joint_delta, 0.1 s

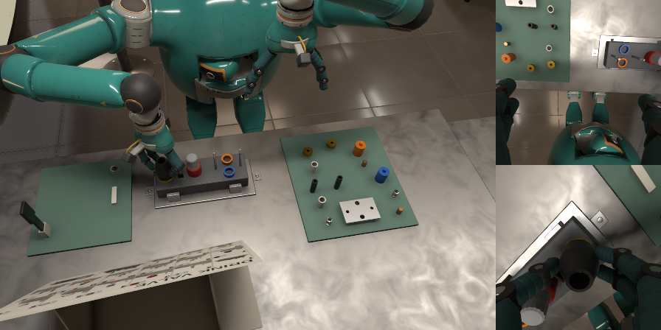R joints 115 75 -69 115 105 -95 -162, 453 -191 91, -1 0 -100, -65 -76 1, 35, tips 0 -27 145, 12 25 147, -12 26 146. L joints 138 55 -61 92 -61 115 -12, 431 86 289, 0 0 -100, 0 -100 0, 126, tips 0 75 145, 12 -74 147, -12 -74 147. Torso joints 380. Base. Camera 979 -81 821, -56 9 -82, 16 99 1

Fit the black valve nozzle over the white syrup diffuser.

R500501497501500503575485t500514496i500489497m500491498 B500500500
